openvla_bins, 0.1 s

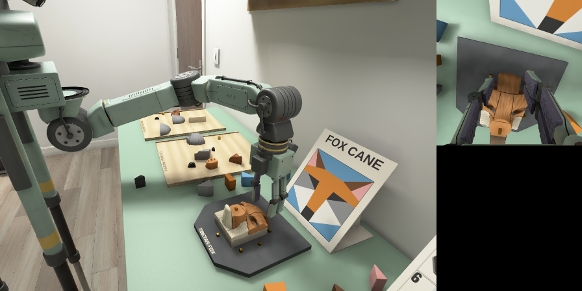R 116 137 596, -2 89 45, 62 36 -70, 51. Base. Camera 1311, 2 -89 -45

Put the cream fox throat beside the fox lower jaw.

125 117 133 128 125 126 108 128 128 128
